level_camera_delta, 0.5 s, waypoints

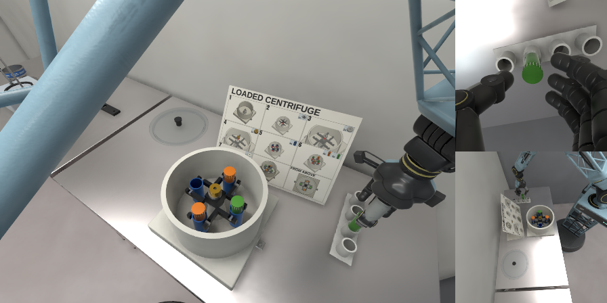R 366 494 249, 0 100 0, 75 0 66, 46, tips 0 -36 176, 30 34 178, 0 34 178, -30 33 178. Camera 640, 1 74 68, 100 -1 0

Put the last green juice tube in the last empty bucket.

R501530499500500500499t500500501i500500500m500500500r500500500
